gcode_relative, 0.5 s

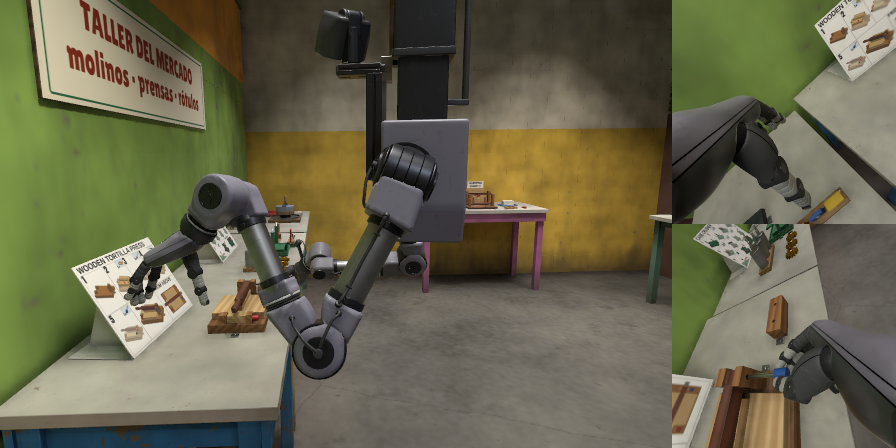R 494 -451 88, 84 30 -46, 9 -90 -42, 8, tips 15 35 123, 22 60 125, 5 57 125, -12 43 56, -28 40 51. L 464 308 302, 4 -1 -100, -100 0 -4, 96, tips 15 12 123, 26 -106 124, 5 -106 125, -16 -106 122, -40 -102 103. Base. Camera 57 1019 566, 14 -98 -17, -99 -14 -1

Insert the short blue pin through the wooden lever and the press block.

T1 G91 G1 X12.1 Y2.3 Z-0.8 A0.0 B0.0 C0.0 S0.0
